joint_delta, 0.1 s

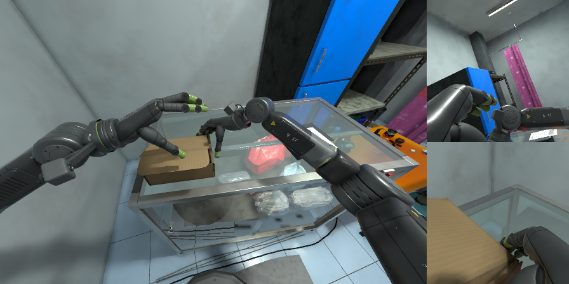R joints 84 15 -62 79 -92 63 -161, 549 98 56, -37 40 -84, 70 71 3, 96, tips 15 -13 123, 21 105 124, 4 106 126, -13 107 122, -28 104 102. L joints 56 71 -29 136 104 -19 5, 416 101 227, 25 -80 -55, -47 40 -79, 96, tips 15 12 123, 21 -106 124, 4 -106 125, -13 -107 122, -28 -103 103. Torso joints 158. Base. Head 8 32. Camera 185 14 426, 71 12 -69, 14 -99 -3

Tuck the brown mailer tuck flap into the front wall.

R487505508505508488492500t500500500i500500500m500500500r500500500l500500500 L451489529508567478422500t500500500i500500500m500500500r500501500l500499499 B500500500
